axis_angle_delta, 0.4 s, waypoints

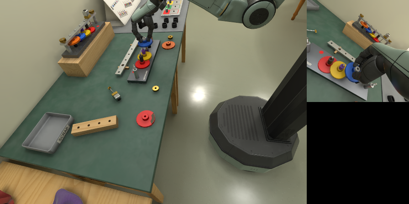R 688 -5 923, 6 0 -100, 100 -1 6, 14, tips 19 39 148, 31 72 151, 8 72 150, -13 52 67. Base. Camera 448 664 1310, 24 -58 -78, -97 -20 -15

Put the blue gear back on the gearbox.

position: 0.0 -0.3 -0.1; gripper: 0.1; thumb: 0.2 1.1 -0.3; index: -0.1 -0.7 -0.2; middle: 0.1 -0.3 -0.1; ring: 0.0 0.0 0.0
base: 0.0 0.0 0.0
